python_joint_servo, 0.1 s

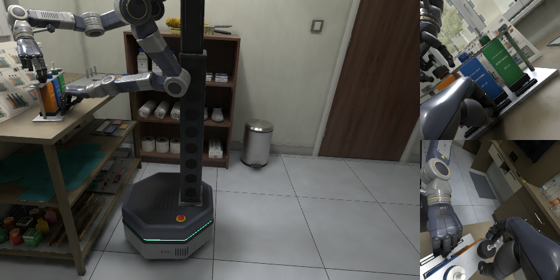R joints -8 75 -66 40 99 -89 -83, 490 115 935, 0 0 -100, -61 79 0, 47, tips 15 16 124, 24 78 125, 6 78 125, -10 40 66, -21 39 59. L joints 28 -28 -44 98 -87 -15 72, 438 52 790, 57 -2 -82, -82 2 -58, 0, tips 12 -48 121, 21 -48 125, 4 -53 127, -12 -47 121, -28 -49 110. Torso joints 578. Base. Camera -144 1173 1199, -5 -89 -45, -100 3 5
right.servo_j([-0.142, 1.316, -1.149, 0.698, 1.731, -1.553, -1.449])
right.gripper.move(0.047)
right.move_thumb(0.015, 0.016, 0.124)
right.move_index(0.024, 0.078, 0.125)
right.move_middle(0.006, 0.078, 0.125)
right.move_ring(-0.010, 0.040, 0.066)
right.move_little(-0.021, 0.039, 0.059)
left.servo_j([0.497, -0.489, -0.765, 1.707, -1.515, -0.260, 1.248])
left.gripper.move(0.000)
left.move_thumb(0.012, -0.048, 0.121)
left.move_index(0.021, -0.048, 0.125)
left.move_middle(0.004, -0.053, 0.127)
left.move_ring(-0.012, -0.047, 0.121)
left.move_little(-0.028, -0.049, 0.110)
torso.move(0.578)
base.move(0.000, 0.000, 0.000)

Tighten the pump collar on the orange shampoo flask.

right.servo_j([-0.160, 1.325, -1.147, 0.662, 1.734, -1.572, -1.481])
right.gripper.move(0.048)
right.move_index(0.024, 0.077, 0.125)
right.move_middle(0.006, 0.077, 0.125)
right.move_ring(-0.010, 0.041, 0.065)
left.servo_j([0.498, -0.488, -0.764, 1.700, -1.513, -0.261, 1.248])
left.move_thumb(0.016, -0.047, 0.122)
left.move_index(0.021, -0.043, 0.124)
left.move_middle(0.004, -0.047, 0.124)
